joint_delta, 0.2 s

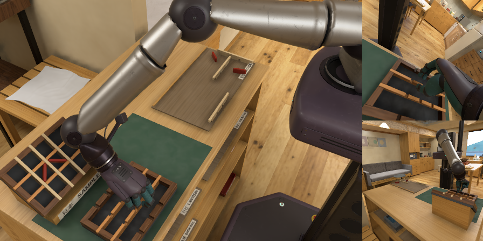R joints -25 86 26 49 -3 81 -137, 419 344 55, -8 -6 -99, -99 10 7, 19, tips 15 30 124, 24 64 126, 7 64 125, -10 40 66, -21 39 60. Torso joints 819. Base. Camera 120 689 810, 32 -61 -73, -88 -47 0

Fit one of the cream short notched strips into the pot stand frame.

R527455499569495481490501t500500500i500501500m500501500r500500500l500500500 B500500500
